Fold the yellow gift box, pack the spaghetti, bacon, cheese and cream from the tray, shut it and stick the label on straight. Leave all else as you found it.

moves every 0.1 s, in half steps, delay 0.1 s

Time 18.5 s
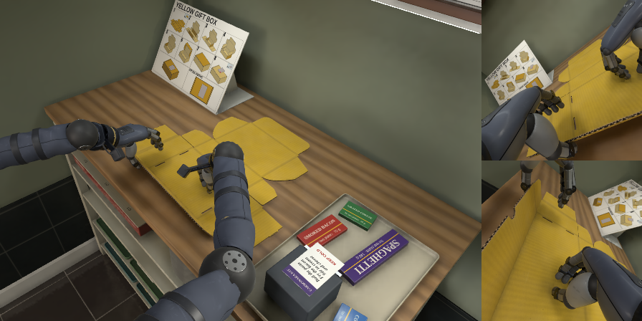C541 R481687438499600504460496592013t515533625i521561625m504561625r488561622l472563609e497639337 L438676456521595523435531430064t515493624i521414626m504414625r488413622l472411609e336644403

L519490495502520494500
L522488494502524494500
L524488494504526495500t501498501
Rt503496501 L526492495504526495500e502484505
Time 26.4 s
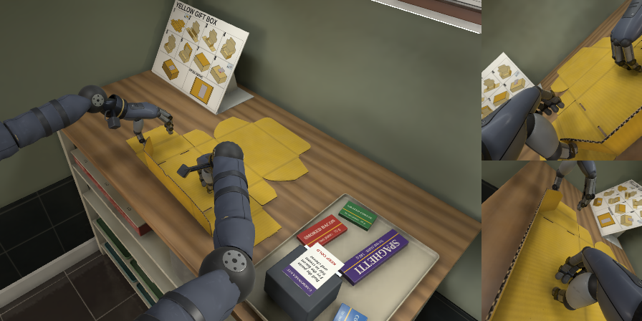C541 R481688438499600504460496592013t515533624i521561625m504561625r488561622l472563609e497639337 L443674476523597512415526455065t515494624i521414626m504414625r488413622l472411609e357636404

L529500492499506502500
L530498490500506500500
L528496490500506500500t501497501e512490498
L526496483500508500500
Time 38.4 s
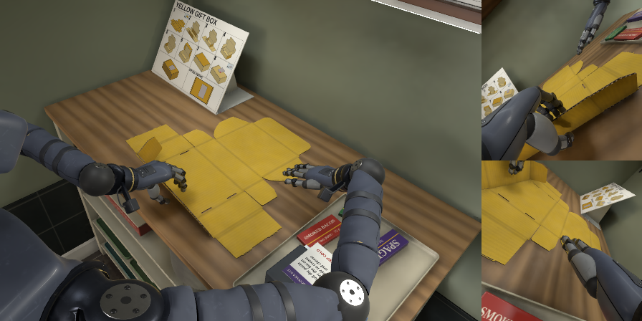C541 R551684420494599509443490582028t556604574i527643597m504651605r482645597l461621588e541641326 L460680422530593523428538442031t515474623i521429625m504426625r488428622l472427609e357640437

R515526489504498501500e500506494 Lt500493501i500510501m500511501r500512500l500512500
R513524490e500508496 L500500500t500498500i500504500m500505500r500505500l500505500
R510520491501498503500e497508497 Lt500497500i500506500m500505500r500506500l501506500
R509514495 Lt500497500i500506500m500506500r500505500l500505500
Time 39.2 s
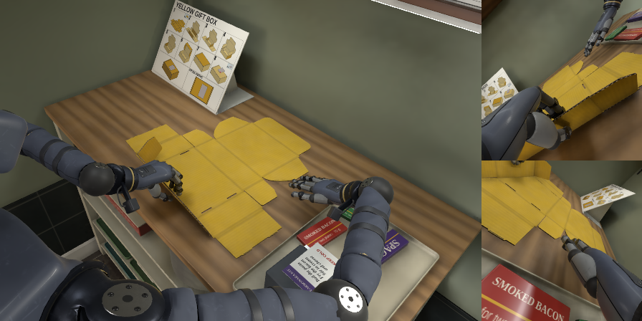C541 R555691417492599512442486580028t556604574i527643597m504651605r482645597l461621588e541643324 L460680422530593523428538442007t516466624i521444625m504443625r488445622l472443609e357640437

R500500500 Lt500496500i500505500m500505500
Lt500496500
L499498497t500496499i500504499m500501499r500504499l501503500
L498496495t502482493i499510495m500504497r500505499l501504500
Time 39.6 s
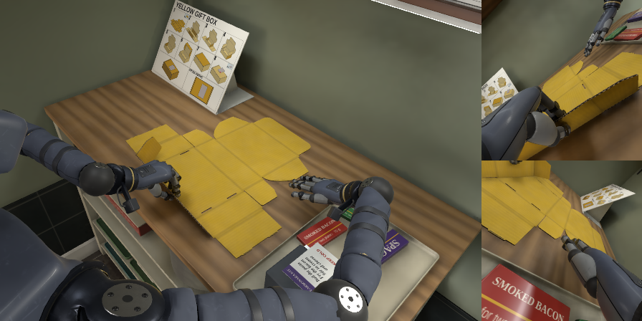C541 R555691417492599512442486580028t556604574i527643597m504651605r482645597l461621588e541643324 L460679422530593523428538442001t515464625i521448626m504448626r488448622l472447609e357640437

Lt504470485i498517491m501508495r500505498
Lt505464480i498520490m501509495r501506497
L498498499t505466482l500502499
Lt504466481m500508496l500502499
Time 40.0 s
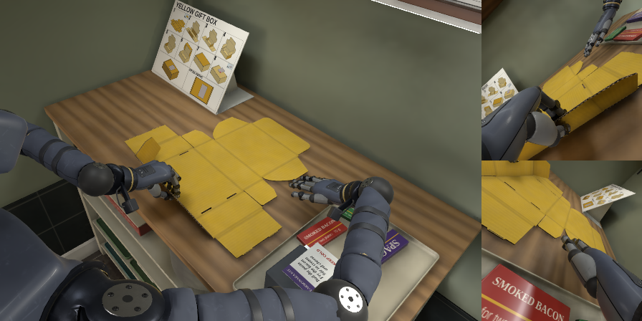C541 R555691417492599512442486580028t556604574i527643597m504651605r482645597l461621587e541643324 L460679421530593524428538442000t516461624i523450625m505449624r487450622l473450610e357640437

Lt504466482
L499498502499498497500
L499494502
L497490503495500496500
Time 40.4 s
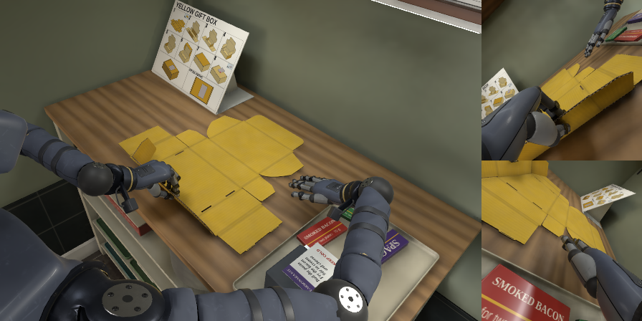C541 R555691417492599512442486580028t556604574i527643597m504651605r482645597l461621587e541643324 L460679422530592523428538442000t516461624i522449626m505449624r488450621l473451609e357640437

L494486504493500495500
L494484504491500494500
L496480505490500492500
L493478506490500492500
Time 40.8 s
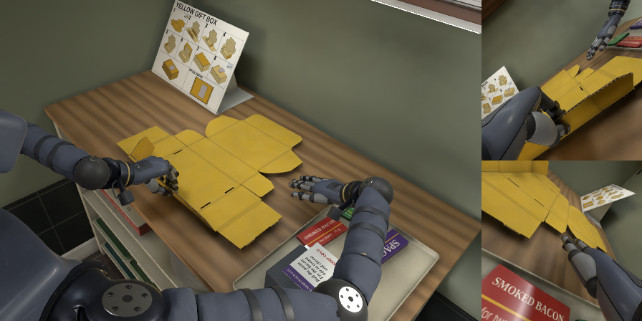C541 R555691417492599512442486580028t556604574i527643597m504651605r482645597l461622587e541643324 L459676422534592519429538440000t516461624i522449626m505449624r488451621l473451609e354640437

L493478506490500492500i497521489r501504498l501501500
L493478506490498492500
Rl499503496 L495480507490500492500
L495482507490500492500e479488498
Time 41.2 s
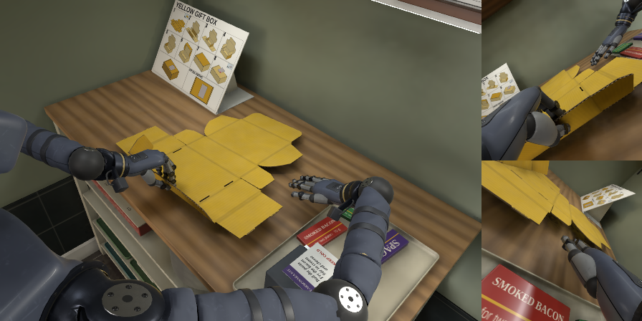C541 R555691417492599512442486580028t556604574i527643597m504651605r482645597l461622587e541643324 L458671423539591512432538437000t516461624i522449625m505450624r488451621l473452609e349638436

Rl499502498 L495484507492500493500
Rl500501498 L496488505491500494500
Rl500502498 L497490503493500495500m500507497
Rl500499500 L497492501
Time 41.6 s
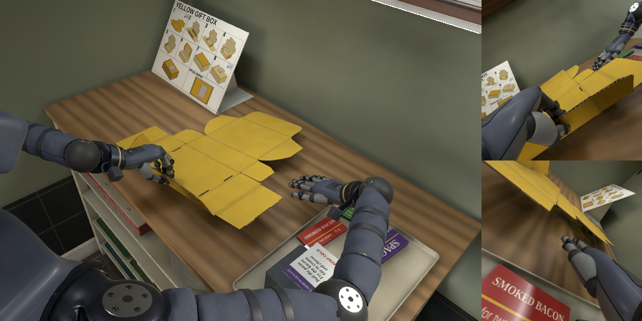C541 R555691417492599512442486580028t556604574i527643597m504651605r482645597l460624584e541644324 L457668424543590507433537435000t516461624i522449625m505450624r488451621l473452609e345636436

Rl500499501
hold
hold
R494506509502500501500
R485512520503500503500
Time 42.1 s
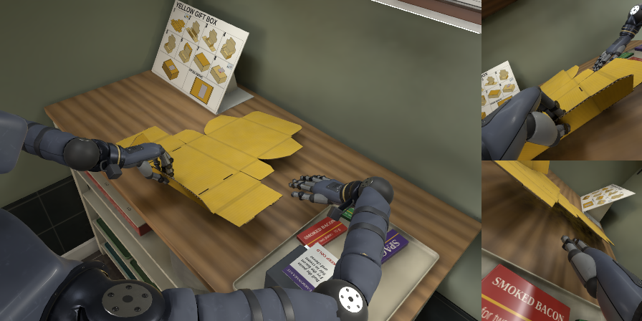C541 R555691417492599512442486580028t556604574i527643597m504651605r482645597l460623585e541644324 L457667424544590507433537435000t516461624i522449625m504450624r488451621l473452609e344636436

R477518530505500504500
R473520534507500505500
R472518536509500506500
R472514536507500505500
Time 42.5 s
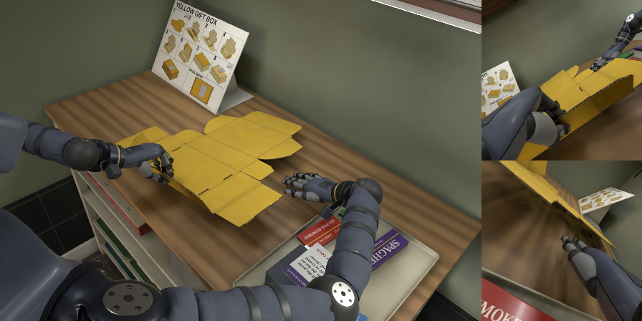C541 R550695424488598516443480580028t556604574i527643597m504651605r482645597l460623585e539647328 L457667424544590507433537435000t516461624i522449625m504450624r488451621l473452609e344636436

R472510536506500502500
R470508537504500501500
R467506539504500501500 Lt504466481i497521489m500506497r500503499l499501500
R466504540504500501500
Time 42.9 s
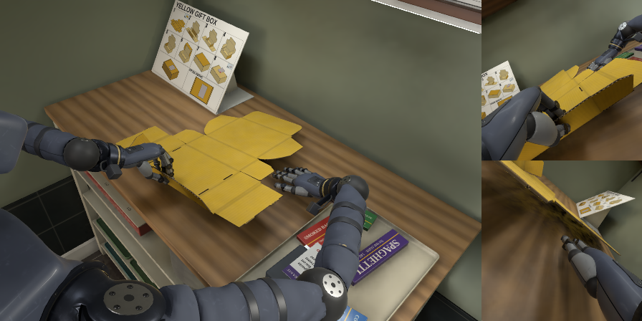C541 R543697432486597519443476579028t556604574i527643597m504651605r482645597l460623585e536650333 L457667424544590507433537435000t516461624i522449625m504450624r488451621l473452609e344636436

R466504542503500503500
R468504543e484498535
R472504538502500501500e485496531
R474502533
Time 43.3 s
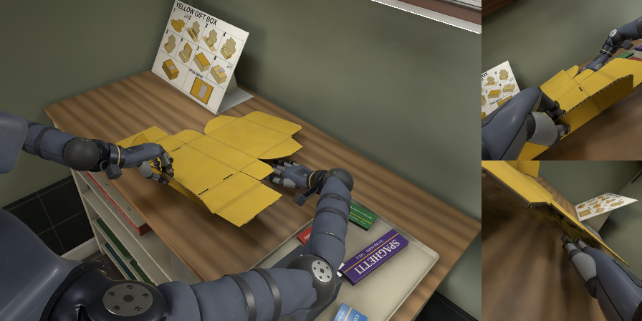C541 R536698442484596521444474578028t556604574i527643597m504651605r482645597l460623585e533651341 L457667424544590507433537435000t515461624i521449625m504450624r487451621l472452609e344636436

R479502526502500501500
R485500522 Lt503466482r501504498
R491500511
hold
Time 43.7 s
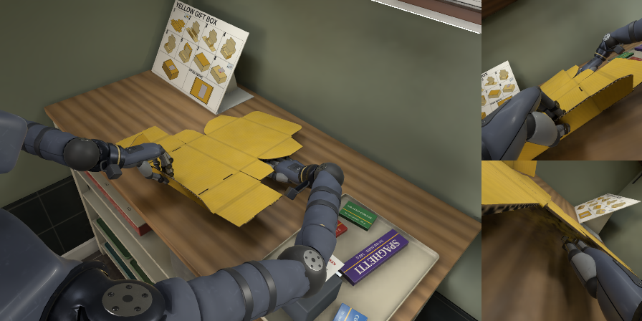C541 R532699447484596522444473578028t556604574i527643597m504651605r482645597l460623585e530651346 L457667424544590507433537435000t515461624i521449625m504450624r488451621l472452609e344636436

hold
L500500500498498499500
hold
hold
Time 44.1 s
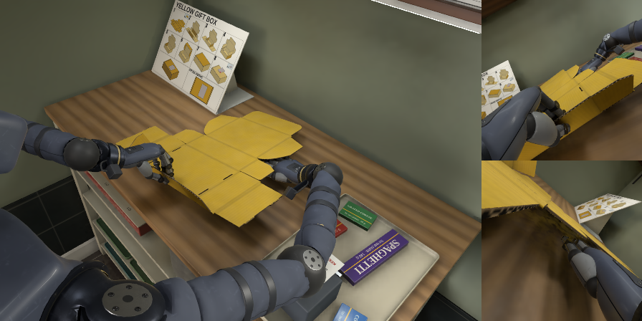C541 R532699447484596522444473578028t556604574i527643597m504651605r482645597l460623585e529651346 L457667424544590507434537435000t515461624i521449625m504450624r488451621l472452609e344636436

L500502500500500500500
L501506498504500501500
L503510497505500504500l501501499
L505514493505500504500
L505516493507500505500
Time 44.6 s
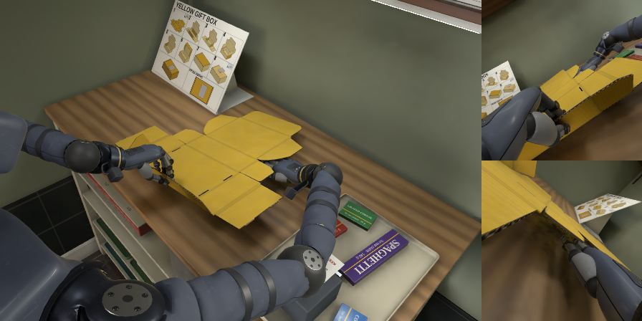C541 R532699447484596522444473578028t556604574i527643597m504651605r482645597l460623585e530651346 L457668424542590509433537436000t515461624i521449625m504450624r488451621l473452609e345637436

L503518493508500507500
R500498500 L505520493510500508500
L506520491510500508500
L506520491510500508500
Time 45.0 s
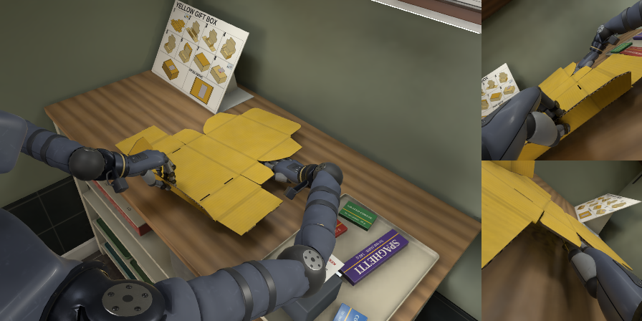C541 R532699447484596522444473578028t556604574i527643597m504651605r482645597l460623585e530651346 L458672423538592514431538438000t515461624i521449626m504450624r488451621l473452609e349638437

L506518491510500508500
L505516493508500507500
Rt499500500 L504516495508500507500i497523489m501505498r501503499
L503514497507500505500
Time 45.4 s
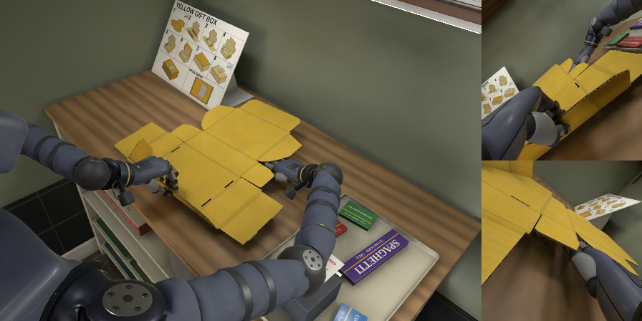C541 R532699447484596522444473578028t556604574i527643597m504651605r482645597l460623585e530651346 L459676422532592520429538441000t515461624i521449626m504450624r488451621l473452608e355640437

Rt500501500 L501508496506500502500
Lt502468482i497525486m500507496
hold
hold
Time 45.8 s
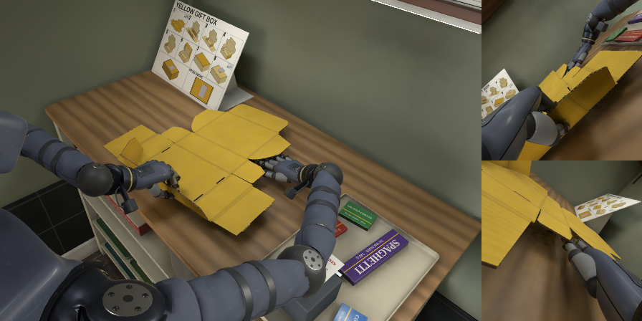C541 R532699447484596522444473578028t555604574i527643597m504651605r482645597l460623585e530651346 L460678421530592524428539442000t516460623i522447626m505449625r488451621l473453608e357641437

hold
L500500500499500502500t500476489i498520491m501505498r500502499
Lt500491497i499507497m500502499r500501500e504490501
L498496499497498503500t500501500i500499500m500499500r500499500l500499500
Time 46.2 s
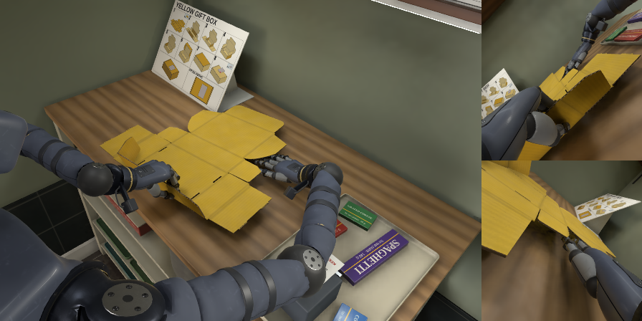C541 R532699447484596522444473578028t555604574i527643597m504651605r483645597l460623585e529651346 L459679421530592524428538442000t516460623i521447626m504449625r488451621l473453608e357641437

L496496500497498503500
L496496500497498503500t500501500i500499500m500499500r500498500l500498500
L496498500496498505500r500499500
L496498500495498507500t499505500i500493500m500493500r500492500l499493500
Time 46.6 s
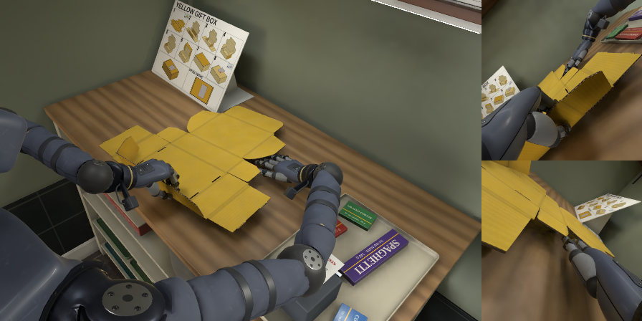C541 R532699447484596522444473578028t555604574i527643597m504651605r483645597l460623585e529651346 L459678421527594522428535440001t516462624i521445626m504447625r488450621l473451608e357639437

L496500500495498507500t499505500m500494500r500492500l499489501
L495500502493496508500t499513501i500487499m500488500r500486500l499482501
L494500504492496510500t499505501i500497499m500495500r500494500l500492500
L492500503488496513500t500511500i500492499m500489500r500488500l501491500
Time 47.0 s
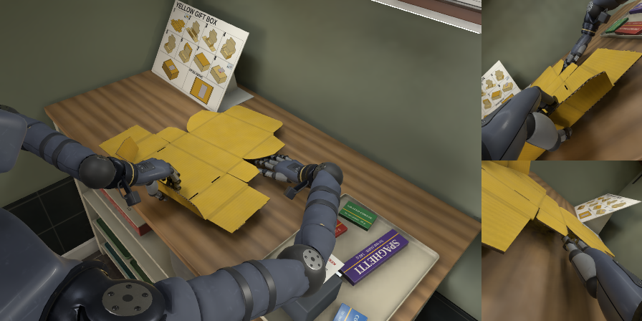C541 R532699447484596522444473578028t555604574i527643597m504651605r483645597l460623585e529651346 L457678422521596518428528437019t515471624i521435626m504438625r488438621l472436609e358637438

L490502503485494516500t500504500i500499500m500496500r499495500l500495500
Rr499500500 L490502503485494516500t500511500i500490500m500489500r500489500l500488500
L490502504487496516500t500503500i500497500m500497500r500497500l499494500
L492506503488496514500t500510500i500490500m500490500r500490500l500490500
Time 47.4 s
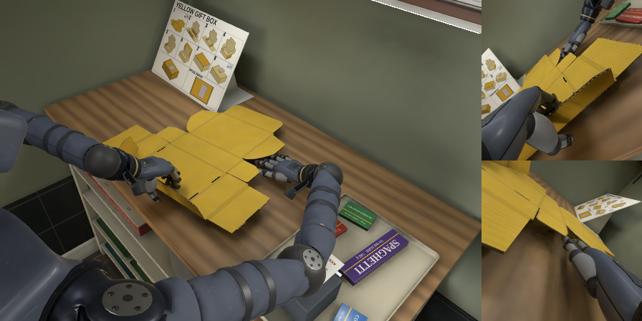C541 R532699447484596522444473578028t555604574i527643597m504651605r482645598l460623585e529651346 L455679422510599508428513432036t515479624i521428625m504428625r488428621l473427609e359635438

L495506502488496513500t500516500i500485500m500485500r500486500l500484500
L497506501492498510500t500523500i500477500m500481500r500480500l500481498e508490501
Rr501500500 L502508501493498506500t500523499i500476499m500476500r500477500l500482494e508492501
L502512501494498504500t500518498m500480499r500483500l500486494
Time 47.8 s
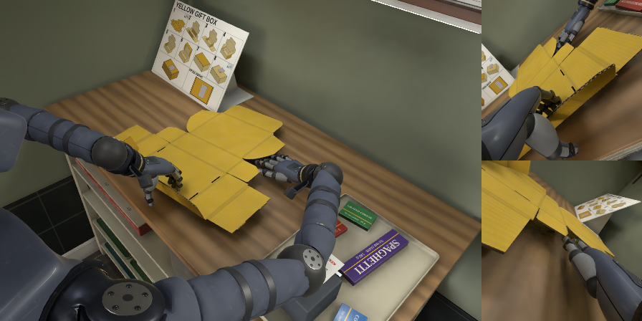C541 R532699447484596522444473578028t555604574i527643597m504651605r482645598l460623585e529650346 L454680422501600501429502430074t515499625i521408626m504411626r488410622l472408608e361633438

L501514503496498505500m500487499
L499514502496498505500t500504499i500496499r500493500
Rr500501499 L500514500496498505500l499496498
L502512501r500497500
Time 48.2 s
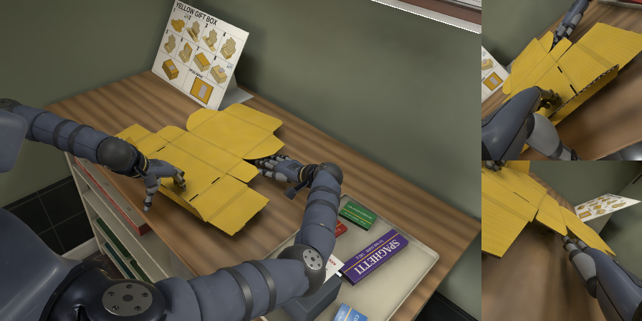C541 R532699447484596522444473578028t555604574i527643597m504651605r483644598l460623585e529651346 L454683422498600497430496429096t515512623i521396624m504394625r488394622l473398604e363633438

L502510501499500502500
Rt501500500 L500506500
hold
hold
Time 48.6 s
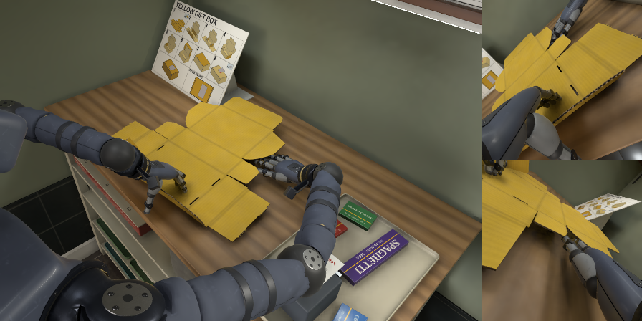C541 R532699447484596522444473578028t555604574i527643597m504651605r483645597l460623585e529651346 L454685422496600497430495429096t515512623i521395624m504394625r488393622l472396602e363634438

Rt502499500 Lm500499501
L498506499
Rt501499500 L498512499
L500514500
L498516499
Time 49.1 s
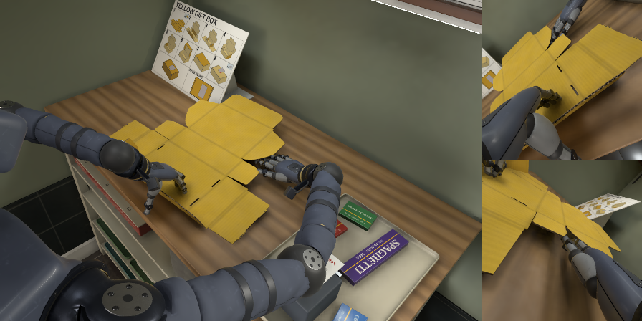C541 R532699447484596522444473578029t556603575i527643597m504651605r483645597l460623585e529651346 L454686422497600497430495429096t515512623i521395624m504393626r488393622l472396602e363635438

L498516499497500501500
L498516499m501501500
R499498502502500501500t501500499 L498518499
Ri500501499r499500500 L498518499
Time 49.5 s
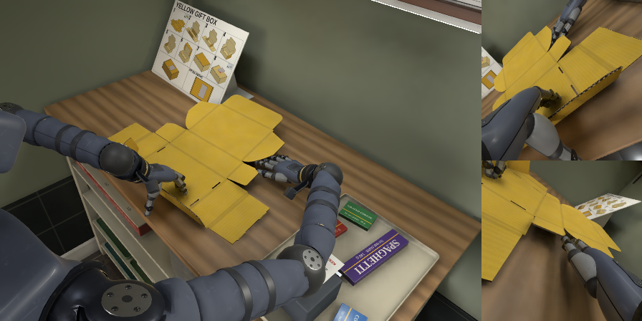C541 R532699447484596522444473578029t555603575i527643598m504651605r483645598l460623585e529651346 L454687422498600498430497429096t515512623i521395624m504393625r488393622l472396602e363636438

Rt499501499
Rt500501499
Ri500502498 Lm500501502
Rt501501499i500502497r500500499 Lm500502502
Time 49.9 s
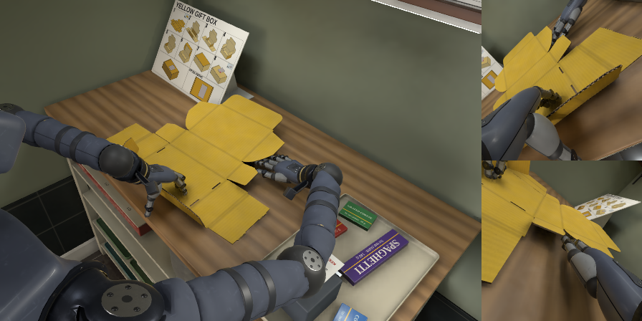C541 R532699447484596522444473578028t555603574i527642598m504651605r482645598l460623585e529651346 L454688422499600499430498428096t515512623i521395624m504393624r488393622l472396602e363636438

Rt500501499 L498516499
R501500503t501500499i500502497 L498520499m501502502
hold
L498522499
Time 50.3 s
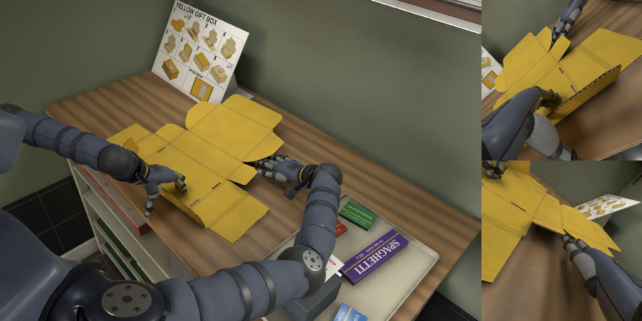C541 R532699447484596522444473578028t556604574i527643598m504651605r482644598l460623585e529651346 L454688422499600499430499428096t515512623i521395624m504393625r488393622l472396602e363637438

R501498503500500500500
R508496507504500495500t500501500 L498522499m501502502
R514494512508500490500i499503497r501501500
R521494517513500484500 L496524499
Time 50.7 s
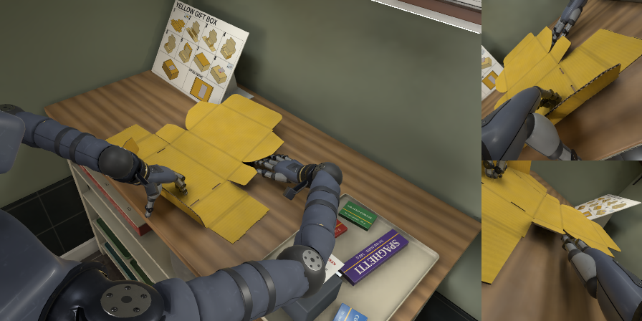C541 R532698447486596523443473578028t556604574i527643598m504651605r482644597l460623585e529651346 L454688423499600500430499428096t515512623i521395624m504393625r488393622l472396602e363637438

R524492520516498481500i499503496 Lm501502503
R522492520517498479500i499501498
R518494520518498477500i498502497r499501499 L498524499m501503503
R511494520518498477500i498503496
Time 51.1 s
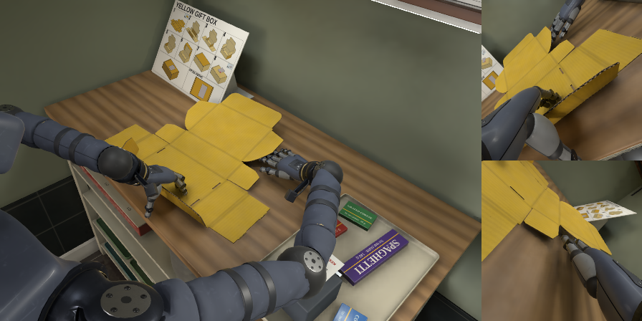C541 R537696451500594534438473574028t556604574i528643597m504651605r483645598l460623585e530651345 L454688422500600500430500428096t515512623i521395624m504392625r488393622l472396602e362637438

R507494520520498478500 Lm501505502
R505494519520498476500 Lm502506502
R503496519520498476500i498501499r500500499 Lm502507502
R501496518517496479500
